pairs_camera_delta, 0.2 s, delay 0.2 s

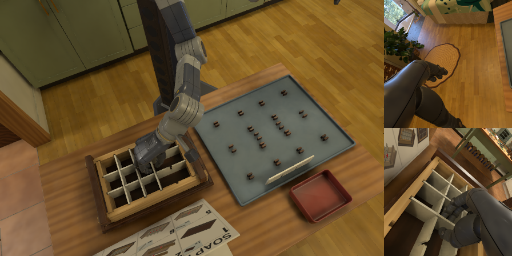R -118 115 743, -3 53 85, -92 32 -23, 12, tips 15 33 124, 24 60 125, 6 60 125, -10 40 66, -21 39 59. L 417 -437 808, 5 51 86, -83 -46 32, 96, tips 15 12 123, 21 -106 124, 4 -106 125, -13 -107 122, -28 -104 102. Base. Camera 759, -5 -51 -86

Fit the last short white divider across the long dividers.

R: position x=-1 y=-16 z=-29 rotation rx=+0.0 ry=-0.3 rz=-0.4 grip=-1 thumb thumb_x=+0 thumb_y=+1 thumb_z=+0 index index_x=+0 index_y=-1 index_z=+0 middle middle_x=+0 middle_y=+0 middle_z=+0 ring ring_x=+0 ring_y=+0 ring_z=+0 little little_x=+1 little_y=+0 little_z=+0 | L: position x=+0 y=+0 z=+0 rotation rx=-0.1 ry=+0.0 rz=+0.0 | base forward=+0 left=+0 turn_left=+0.0
